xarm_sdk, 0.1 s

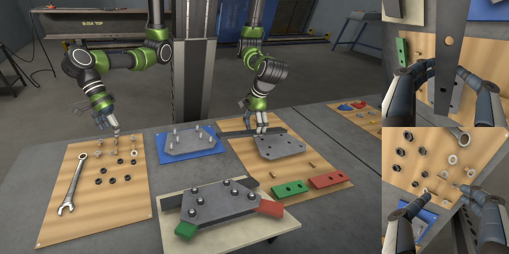R 354 -451 107, 0 0 -100, -82 -58 0, 55, tips 0 -37 146, 12 35 146, -12 35 146. L 474 75 86, 42 -9 -90, -91 -2 -42, 33, tips 0 27 144, 12 -23 146, -12 -23 146. Base. Camera 909 -327 537, -73 24 -63, 29 96 4
right.set_servo_cartesian([354.4, -450.8, 107.2, 179.8, -0.1, -54.9])
right.set_gripper_position(371)
right.move_thumb(0.0, -36.7, 145.7)
right.move_index(11.5, 35.5, 146.4)
right.move_middle(-11.5, 35.4, 146.5)
left.set_servo_cartesian([473.7, 75.1, 85.6, -154.8, -5.2, -91.3])
left.set_gripper_position(222)
left.move_thumb(0.0, 26.7, 143.9)
left.move_index(11.5, -23.3, 146.4)
left.move_middle(-11.5, -23.3, 146.1)
base.move(0.0, 0.0, 0.0)

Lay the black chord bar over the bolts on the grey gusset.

right.set_servo_cartesian([353.8, -450.8, 107.3, 179.8, -0.1, -54.9])
right.set_gripper_position(373)
right.move_thumb(0.0, -36.2, 145.6)
right.move_index(11.5, 35.0, 147.0)
left.set_servo_cartesian([439.2, 16.4, 88.8, -157.7, -7.0, -91.0])
left.set_gripper_position(122)
left.move_thumb(0.0, -16.7, 118.6)
left.move_index(11.5, 14.1, 126.9)
left.move_middle(-11.5, 14.7, 127.1)
